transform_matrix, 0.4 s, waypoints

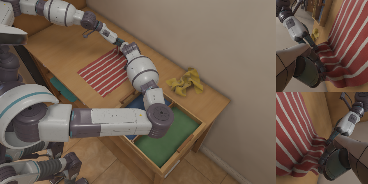R 798 4 100, 66 0 -75, 0 100 0, 0, tips 22 51 151, 30 70 153, 6 68 153. L 805 154 99, 66 0 -75, 0 100 0, 0, tips 23 -52 151, 30 -72 154, 6 -69 153. Base. Camera 80 -760 1114, 41 42 -81, 71 -71 -1
right matrix: -0.751 0.000 0.660 0.798 0.002 1.000 0.001 0.004 -0.660 0.002 -0.751 0.100; gripper: 0.000; thumb: 0.022 0.051 0.151; index: 0.030 0.070 0.153; middle: 0.006 0.068 0.153
left matrix: -0.750 -0.001 0.662 0.805 0.002 1.000 0.003 0.154 -0.662 0.004 -0.750 0.099; gripper: 0.000; thumb: 0.023 -0.052 0.151; index: 0.030 -0.072 0.154; middle: 0.006 -0.069 0.153
base: 0.000 0.000 0.000

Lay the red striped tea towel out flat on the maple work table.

right matrix: -0.670 0.000 0.742 0.753 0.002 1.000 0.001 0.004 -0.742 0.002 -0.670 0.101; thumb: 0.025 0.073 0.141; index: 0.029 0.053 0.146; middle: 0.006 0.062 0.150
left matrix: -0.671 -0.002 0.741 0.761 -0.001 1.000 0.001 0.152 -0.741 0.000 -0.671 0.101; thumb: 0.024 -0.067 0.145; index: 0.030 -0.058 0.149; middle: 0.006 -0.065 0.151
